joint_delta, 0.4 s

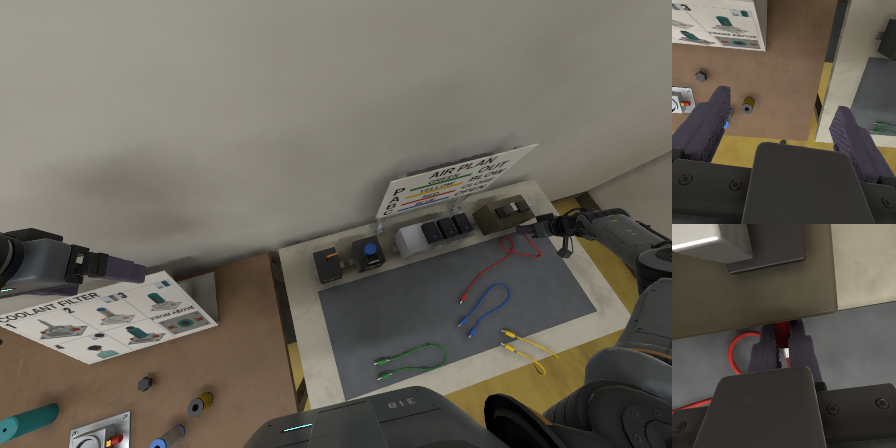R joints 58 70 -120 41 -16 34 86, 363 -761 55, 27 3 -96, 10 -100 0, 14. L joints -2 129 20 133 -71 38 147, 330 348 490, 0 0 -100, 0 -100 0, 94. Torso joints 602. Base. Head -11 69. Camera 214 -10 856, 36 -7 -93, -19 -98 0

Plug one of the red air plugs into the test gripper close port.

R500480503474496505506487 L499501501498501500500500 B500500500
